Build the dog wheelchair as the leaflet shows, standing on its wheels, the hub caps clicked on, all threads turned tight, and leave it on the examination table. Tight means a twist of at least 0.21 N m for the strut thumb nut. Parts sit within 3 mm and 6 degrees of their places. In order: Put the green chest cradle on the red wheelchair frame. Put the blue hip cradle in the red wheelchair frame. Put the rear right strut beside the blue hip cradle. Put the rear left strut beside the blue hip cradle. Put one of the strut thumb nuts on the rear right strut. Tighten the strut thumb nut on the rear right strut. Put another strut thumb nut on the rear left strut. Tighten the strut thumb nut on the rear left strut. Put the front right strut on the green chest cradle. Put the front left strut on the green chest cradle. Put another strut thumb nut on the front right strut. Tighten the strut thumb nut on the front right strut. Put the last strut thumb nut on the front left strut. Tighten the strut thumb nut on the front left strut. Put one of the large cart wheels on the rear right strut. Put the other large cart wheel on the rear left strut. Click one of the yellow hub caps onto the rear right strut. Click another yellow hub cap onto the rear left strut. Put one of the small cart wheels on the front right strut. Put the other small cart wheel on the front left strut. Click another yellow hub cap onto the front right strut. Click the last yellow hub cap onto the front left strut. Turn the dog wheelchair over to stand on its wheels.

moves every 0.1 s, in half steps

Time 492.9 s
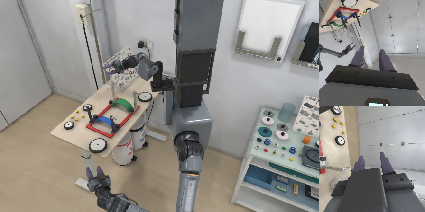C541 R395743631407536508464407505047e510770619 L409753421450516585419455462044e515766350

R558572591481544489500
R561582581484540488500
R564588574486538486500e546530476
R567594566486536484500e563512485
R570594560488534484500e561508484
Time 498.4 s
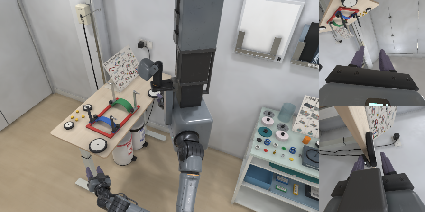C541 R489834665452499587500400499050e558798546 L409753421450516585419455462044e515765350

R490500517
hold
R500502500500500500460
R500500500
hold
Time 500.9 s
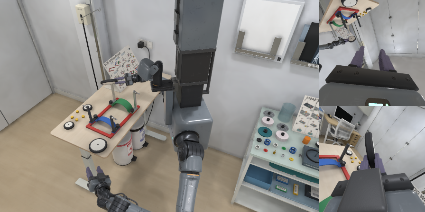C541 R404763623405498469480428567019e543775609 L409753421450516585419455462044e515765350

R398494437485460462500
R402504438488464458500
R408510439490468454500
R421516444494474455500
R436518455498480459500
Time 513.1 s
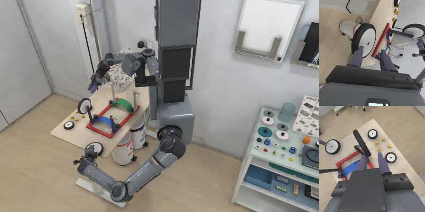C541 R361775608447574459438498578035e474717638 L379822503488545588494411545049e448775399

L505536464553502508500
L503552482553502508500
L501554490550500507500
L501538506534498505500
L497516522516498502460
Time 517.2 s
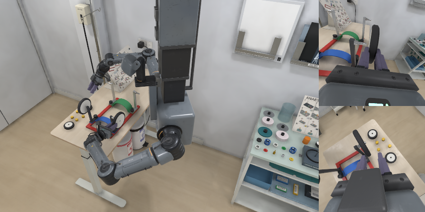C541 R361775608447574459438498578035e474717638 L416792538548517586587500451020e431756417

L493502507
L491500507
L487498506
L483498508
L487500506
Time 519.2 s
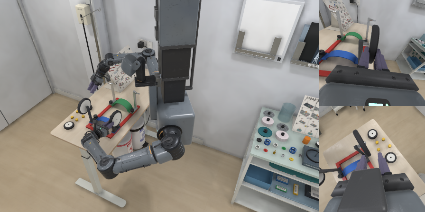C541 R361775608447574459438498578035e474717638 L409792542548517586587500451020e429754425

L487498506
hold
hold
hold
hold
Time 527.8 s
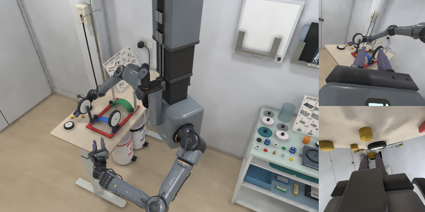C541 R324821592438551441566495425022e426736615 L402769482477489597596480520036e490772381

R495430505481500477500e459444476 Le500500500
R493424505480500473500
R490406511479502465500
R492396515478502455500
R490388513479502449500
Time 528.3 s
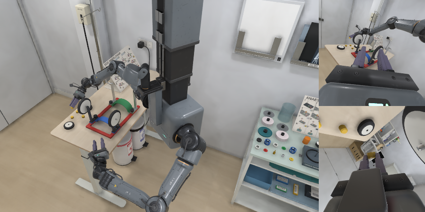C541 R322798594453555431558461429022e418722610 L402769482477489597596480520036e490772381

R494390511484504443500
R497400510490506442500
R499410508494508441500
R507426505498508439500
R512438500504510440500
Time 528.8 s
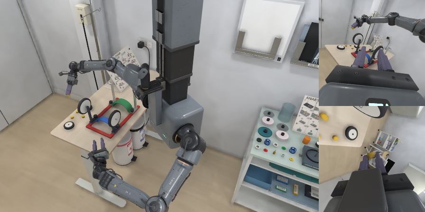C541 R322772597482566427522431432022e413716604 L402769482477489597596480520036e490772381

R517456494510512441500
R521470493514512441500
R529488492518514444500
R534504489522514446500
R538518487525514451500
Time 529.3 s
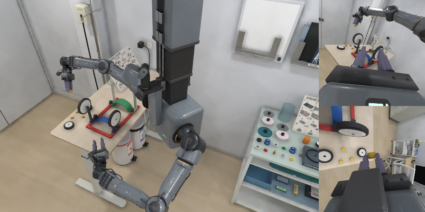C541 R329765595513577437476441423022e403711592 L402769482477489597596480520036e490772381

R540528487526514457500
R536526489523512467500
R527524492517510476500
R515514496510504489500
R504504501505500497500
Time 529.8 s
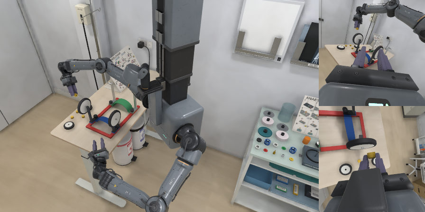C541 R337771592529581449455465418022e402704587 L402769482477489597596480520036e490772381

R500500500
hold
hold
hold
R500508500e503510506 L500508500e500508500
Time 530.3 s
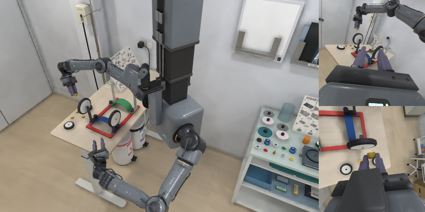C541 R337772592529581450455466418022e402704587 L402769482477489597596480520036e490772381

R500524500e503524506 L500524500e500524500
R502540502e502538502 L502540500e500538500
R500548500e500544500 L500548500e500544502
R500550500e498546500 L500550500e500544502
R500542500e500540500 L500542500e500540500
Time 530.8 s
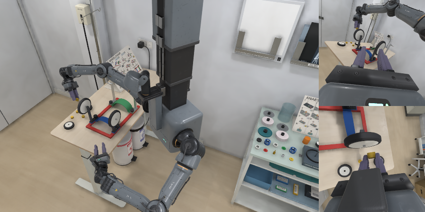C541 R337784593529581450455466418022e402714587 L402781482477489597596480520036e490781381

R500538500e500538500 L500540500e500538500
R498538500e500538500 L500538500e500538500
R498536500e500538500 L500536500e500538500
R500536500e500536500 L500534500e498536500
R500530500e502532500 L500528500e498534498
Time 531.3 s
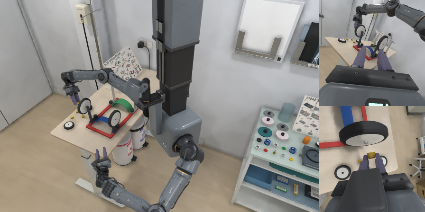C541 R337794593529581450455466418022e402725587 L402791482477489597596480520036e490792381

R500516500e502522500 L500516500e498526498
Re502508498
hold
hold
hold
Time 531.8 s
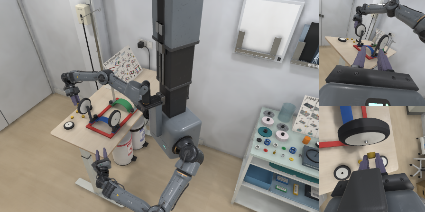C541 R337795592529581450455466418022e402728587 L402792482477490597596480520036e490795381

R505502505500502500500 L500502500
R513502508
R520502499
R521500491
R513500492
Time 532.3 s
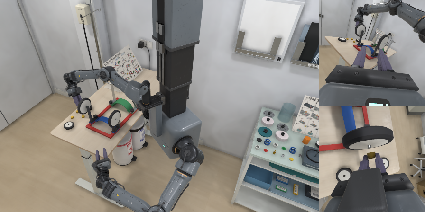C541 R341795592529581450454466418022e405722589 L402792482477489597596480520036e490795381

R505500497
hold
hold
R506500501
R512502500500502500500
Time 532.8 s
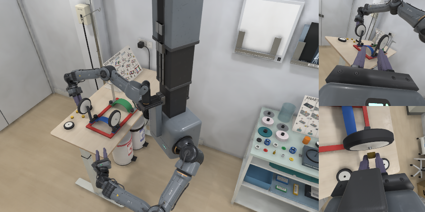C541 R342795592529581450454466418022e406721589 L402792482477489597596480520036e490795381

R510502497
R509500495
R511498493
R513500494
R513500494
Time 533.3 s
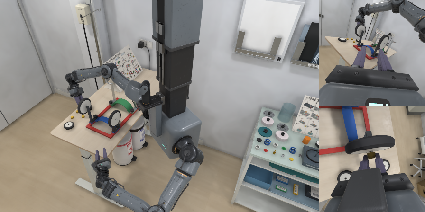C541 R345795591528582449453466418022e408717590 L402792482477489597596480520036e490795381

hold
hold
hold
R502502498500500500515
hold
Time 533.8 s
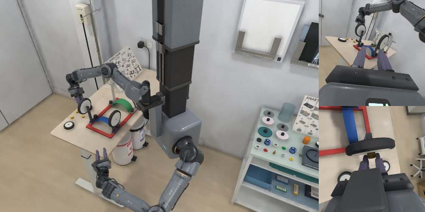C541 R346795590528581449453466419022e409716590 L402792482477489597596480520036e490795381

R502502498
hold
hold
hold
hold
hold
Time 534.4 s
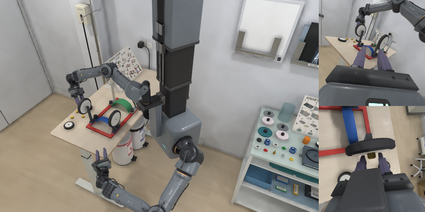C541 R346795590528581449453466419037e409716590 L402792482477489597596480520036e490795381

R482482516500506502500
R466460530502516502506
R474438529501532504500
R493426519499548506518
R510432518497558504500
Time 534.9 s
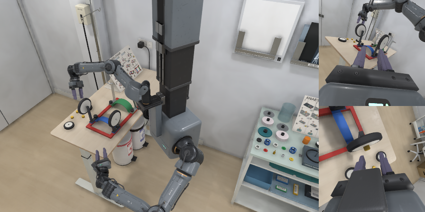C541 R341781596509582444433464436050e415712594 L402792482477490597596480520036e490795381

R518444517492558501523
R520458513488554498500
R523470511484550498500
R525478510482546496511
R527486508479542493500
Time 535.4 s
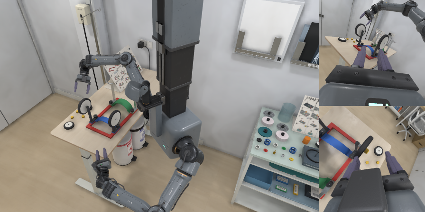C541 R348771599481574436410460481077e438709610 L402793482477490597596480520036e490795381

R525494506477540493510
R528504504473540490500e576550551
R530514504467540487500e578554545
R530526500462538485500e575558539
R529538496458536482500e568566534
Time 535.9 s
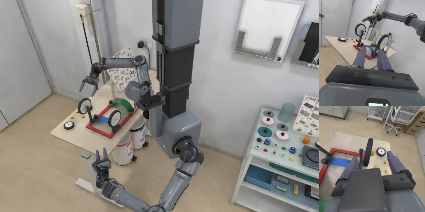C541 R356776600462556426408473527087e459723623 L402793482477490597596480520036e490795381

R523550493454532479500e556578530
R518560490454528479500
R506556483464518483500
R496544473475508488500
R485532466489504494500
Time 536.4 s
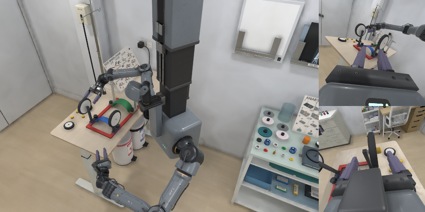C541 R357790595455536419413500548087e468743628 L402792482477490597596480520036e490795381

R481520463
R487512476500500500500
R495504491
hold
hold
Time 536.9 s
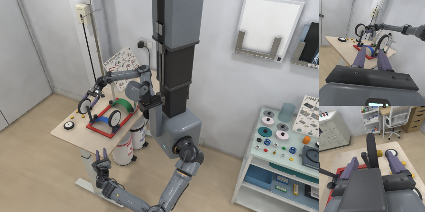C541 R355792590455536419413500549087e465746628 L402792482477489597596480520036e490795381

R492506485500502500500
R484514469500502500466
R484514469500502500500
R487510478
R493504489
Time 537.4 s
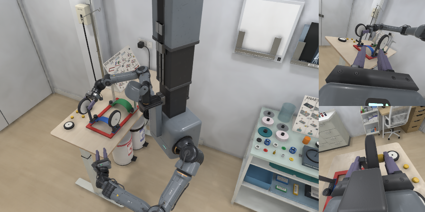C541 R352794584453536419413500550065e463748628 L402792482477489597596480520036e490795381

hold
hold
hold
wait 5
R500502500498500498517
hold
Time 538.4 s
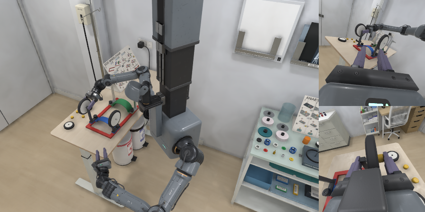C541 R352794584453536419413500550065e463748628 L402793482477489597596480520036e490795381

hold
hold
hold
hold
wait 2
R514488526
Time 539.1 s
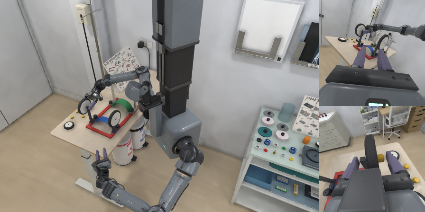C541 R352795584454536419413501550082e463748628 L402792482477489597596480520036e490795381

R529476555
R537470568502500500500
R533464565508496503500
R519452553522486513500
R503442537535476521495
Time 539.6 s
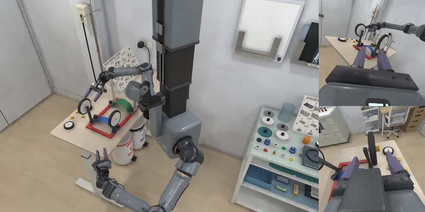C541 R360785600455541420411493546082e469738627 L402793482477489597596480520036e490795381

R490448527543472524500
R486464524545472524489
R483480522545470524500
R481492520545470524494
R475506517547472527500
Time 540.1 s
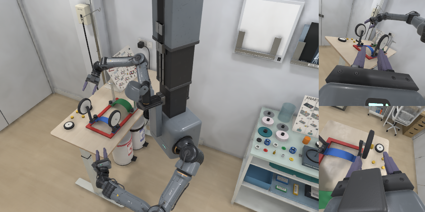C541 R356776607464564432409459510065e458716620 L402793482477489597596480520036e490795381

R473518516545472526494
R472528514545472524500
R468534514545474526494
R464544511545474526500
R464552511545472524494
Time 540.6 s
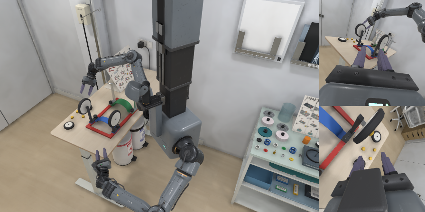C541 R348785611462580454425444465053e448706612 L402792482477489597596480520036e490795381

R462556509545472524500
R460558509545474526495
R461562507547474527500
R461564507547472527500
R459566506545472526500
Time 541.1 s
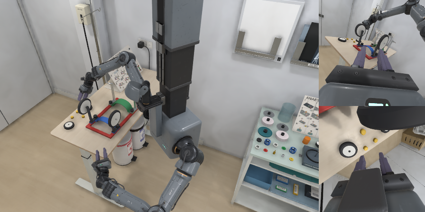C541 R337801613451585480453455424042e437705607 L402792482477489597596480520036e490795381

R459566506545472526500
R461564507545474526500
R461560507545474526500
R465556507543474524500e462536495
R469550508539476524500
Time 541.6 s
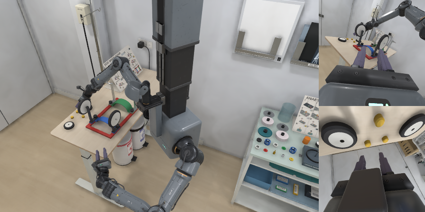C541 R326819615435576499484486402042e426714605 L402792482477489597596480520036e490795381

R473544506528484518500
R481540503515492510500
R490524503507496505500
hold
hold
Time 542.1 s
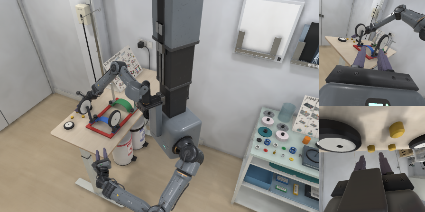C541 R321827617428569504494500400042e422722607 L402792482477489597596480520036e490795381

hold
R498506498
R494514497500502498500
R492520497
R492522499500500500460
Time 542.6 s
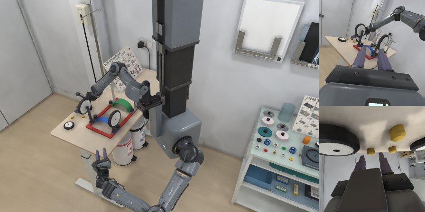C541 R320830616429570505493500400042e421725607 L402792482477489597596480520036e490795381

R494520499500500500460
R498514500500500500460
R498506500
hold
hold
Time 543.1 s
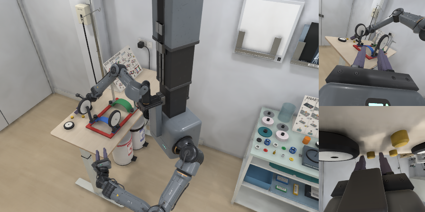C541 R319832616428570505493500400042e421728608 L402792482477489597596480520036e490795381

hold
hold
R500500500500500500460
hold
hold
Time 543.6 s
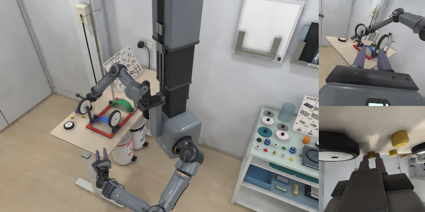C541 R319832616429570505493500400023e421728608 L402792482477489597596480520036e490795381

R498466500496502499500
R494428499492506503500
R480398499476516511500
R470390496462526515500
R469386494453528516500
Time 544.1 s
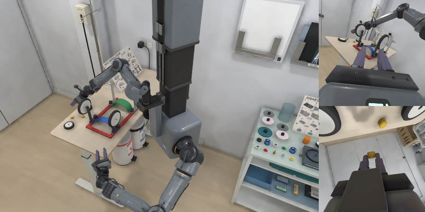C541 R315809615423564501480477405023e426718607 L402793482477489597596480520036e490795381

R471386494451528517500
R473386492449526517500e535478511
R475388490447524515500e535482511
R478390487447522515500e534490515
R480390485447520515500
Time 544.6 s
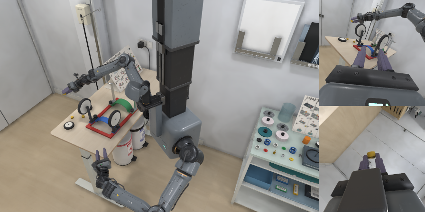C541 R308778613413549492467432435023e436712611 L402792482477489597596480520036e490795381

R484392482446518513500
R487392478444516510500
R487392474442512510500
R488392470442510510500
R493396467442508508500
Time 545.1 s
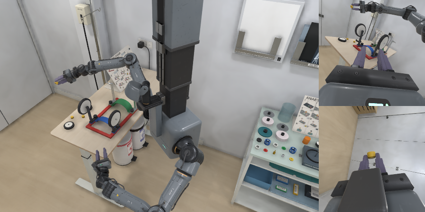C541 R304748606407532481470406485023e444714615 L402792482477489597596480520036e490795381

R493396463442504508500
R494396459443500506500e505518509
R496396455441498506500e499518508
R499398447441496504500
R502400442441494504500
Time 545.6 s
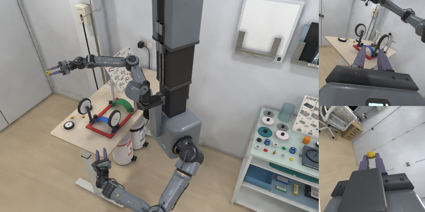C541 R303719593406512468475411538022e445720618 L402792482477489597596480520036e490795381

R505404436443490502500
R508406428443486502500
R511410423443482500500
R512418417446480498500
R514426411446478496500
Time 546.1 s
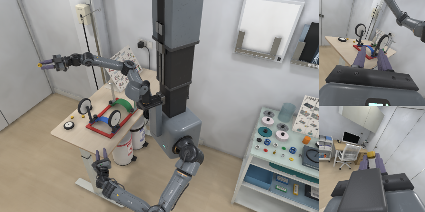C541 R306695572412490453466443575022e437730619 L402792482477489597596480520036e490795381

R519434406446474496500
R522448400448472495500e450552481
R525462396451470491500e443562474
R527482393451468487500e447560472
R532498389454468485500e463544477
